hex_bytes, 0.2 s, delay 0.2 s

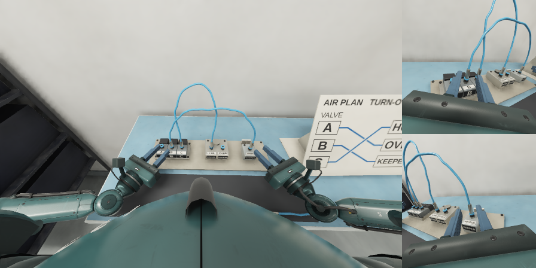R 221 403 278, -43 8 90, 90 -1 44, 32. L -143 406 285, 49 7 87, 87 3 -49, 32. Base. Head 0 48. Camera 498, 0 74 67, 100 0 0

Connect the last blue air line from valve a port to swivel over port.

8308067E88A47887A1B4B82C7DA7CC6F879B89EB4B800800800800800
